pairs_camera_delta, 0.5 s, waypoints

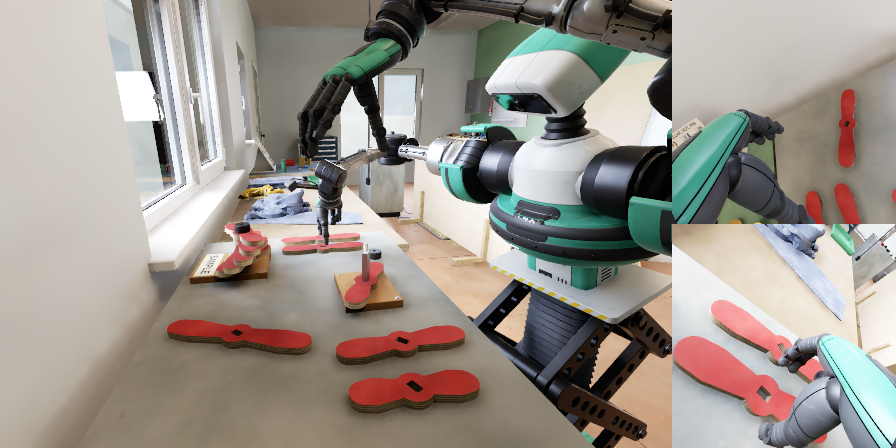R -33 33 973, 3 96 29, -12 -28 95, 69, tips 15 5 124, 24 89 126, 7 89 125, -10 41 66, -22 39 59. L 15 -111 465, 2 96 29, 92 -13 36, 96, tips 15 12 123, 21 -106 124, 4 -106 125, -13 -107 122, -28 -104 102. Base. Camera 362, -2 -96 -29

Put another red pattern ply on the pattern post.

R: position x=-7 y=+30 z=+9 rotation rx=+0.0 ry=-0.5 rz=-0.2 grip=-16 thumb thumb_x=+0 thumb_y=+8 thumb_z=+0 index index_x=-1 index_y=-8 index_z=+0 middle middle_x=+0 middle_y=-10 middle_z=+0 ring ring_x=+0 ring_y=+0 ring_z=-1 little little_x=+0 little_y=+0 little_z=+0 | L: position x=+0 y=+0 z=+0 | base forward=+0 left=+0 turn_left=+0.0
